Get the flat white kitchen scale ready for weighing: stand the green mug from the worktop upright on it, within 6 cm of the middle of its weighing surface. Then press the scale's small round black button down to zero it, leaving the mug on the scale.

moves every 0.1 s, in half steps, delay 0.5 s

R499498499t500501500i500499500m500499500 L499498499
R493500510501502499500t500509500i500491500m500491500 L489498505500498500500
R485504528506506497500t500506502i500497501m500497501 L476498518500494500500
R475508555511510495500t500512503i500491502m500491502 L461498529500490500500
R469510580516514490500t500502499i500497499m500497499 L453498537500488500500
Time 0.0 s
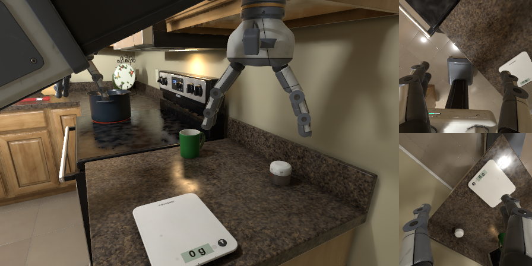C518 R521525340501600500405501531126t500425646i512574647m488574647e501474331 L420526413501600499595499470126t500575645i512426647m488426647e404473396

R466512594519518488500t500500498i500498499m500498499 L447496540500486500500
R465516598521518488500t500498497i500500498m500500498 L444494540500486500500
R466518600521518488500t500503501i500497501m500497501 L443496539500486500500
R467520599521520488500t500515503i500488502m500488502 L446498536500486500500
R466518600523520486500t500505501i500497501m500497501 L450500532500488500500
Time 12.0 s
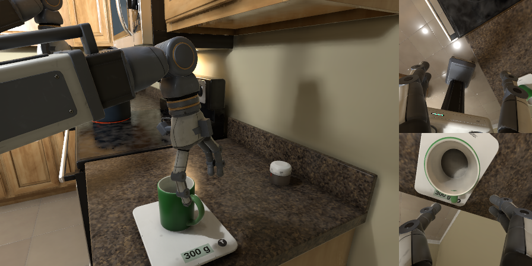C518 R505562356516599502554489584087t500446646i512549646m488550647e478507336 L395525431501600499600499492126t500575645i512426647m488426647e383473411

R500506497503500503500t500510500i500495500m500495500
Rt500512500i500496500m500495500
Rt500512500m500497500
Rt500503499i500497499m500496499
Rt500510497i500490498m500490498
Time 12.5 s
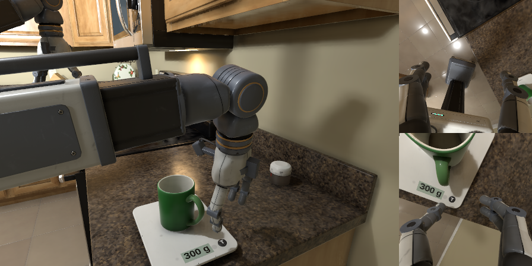C518 R515573352499597523555481582057t500457646i512530647m488532647e493516325 L395525431501600499600499492126t500575645i512426647m488426647e383473411

R497500500t500504499i500498500m500498500
R497514497t500511498i500495499m500495499
R499528496t500499501i500503501m500503501
R497536494t500498501i500504501m500504501
R496538496
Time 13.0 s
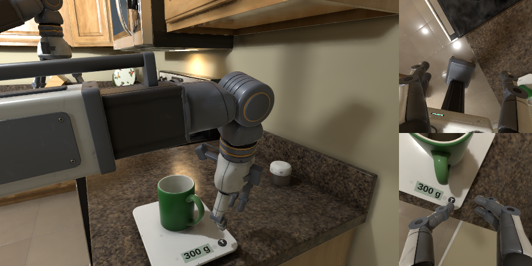C518 R515574352498597523555481582037t500470645i512524646m488524646e493516325 L395525431501600500600499492126t500575645i512426647m488426647e383473411

R497530497
R499518499
R499508499t500499501
hold
Rt500497502
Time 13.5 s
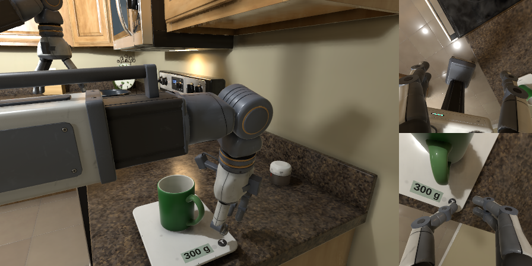C518 R515581351498597523555481582031t500475645i512523646m488523646e493522324 L395525431501600500600499492126t500575645i512426647m488426647e383473411

Rt500496502
R501504501
R500492500t500495502
R500476500t500495502
R499450499t500496502
R499428496t500496500i500504500m500504500
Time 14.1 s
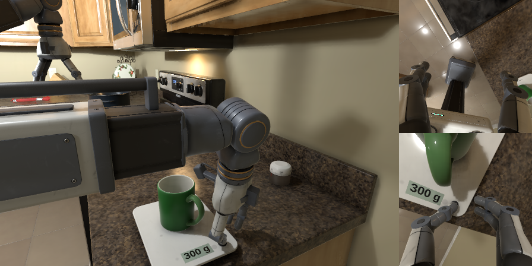C518 R515583351498597523555482582030t500477644i512524646m488524647e493524324 L395525431501600500600499492126t500575645i512426647m488426647e383473411

R499418490t500490499i500513500m500512500
R499416484t500482499i500520500m500520500
R500414477t500477499i500525500m500525500
R503416472t500475500i500527500m500527500
R506418472t500473500i500525500m500523500
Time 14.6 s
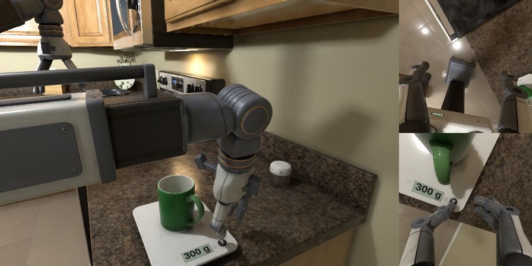C518 R515574351498597523555481582037t500471647i512525647m488525647e493516324 L395525431501600500600499492126t500575645i512426647m488426647e383473411

R505424473i500522499m500522499
R505440479
R503460486t500494499
R502480493t500495499
Rt500498499
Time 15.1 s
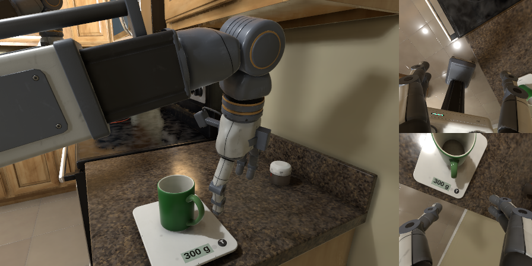C518 R516552345499597523555481582105t500438646i512560647m488560648e494498320 L395525431501600499600499492126t500575645i512426647m488426647e383473411

hold
hold
hold
hold
hold
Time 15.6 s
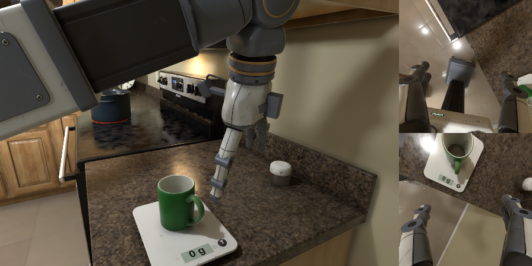C518 R517543342498597523555481582126t500425645i512574646m488574646e495491317 L395525431501600499600499492126t500575645i512426647m488426647e383473411

hold
hold
hold
hold
hold
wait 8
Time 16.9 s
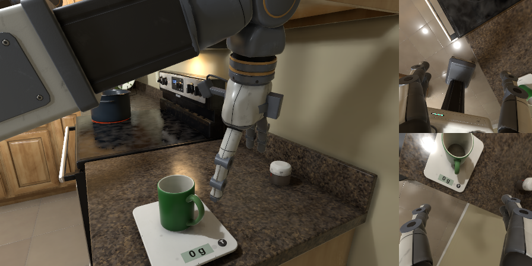C518 R517543342498597523555481582126t500425645i512574646m488574646e495491317 L395525431501600500600499492126t500575645i512426647m488426647e383473411

done
